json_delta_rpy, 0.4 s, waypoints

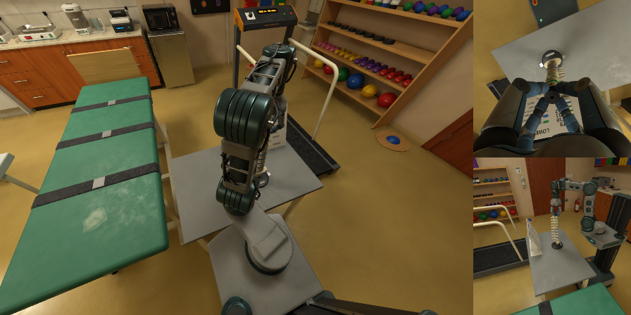R 440 -177 415, 0 -1 -100, 91 41 0, 24, tips 0 -21 158, 22 0 157, 0 21 157, -22 0 157. Base. Head -22 52. Camera 10 135 858, 58 -23 -78, -37 -93 0

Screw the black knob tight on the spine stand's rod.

{"arm": {"position": {"x": 0.1, "y": 0.1, "z": 0.1}, "rotation": {"roll": 0.3, "pitch": 0.0, "yaw": -49.5}, "grip": 0.06, "thumb": {"thumb_x": 0.0, "thumb_y": 9.7, "thumb_z": -3.8}, "index": {"index_x": -12.8, "index_y": 0.0, "index_z": -5.5}, "middle": {"middle_x": 0.0, "middle_y": -11.3, "middle_z": -5.3}, "ring": {"ring_x": 12.1, "ring_y": 0.0, "ring_z": -5.5}}, "base": {"forward": 0.2, "left": 0.0, "turn_left": 0.0}}
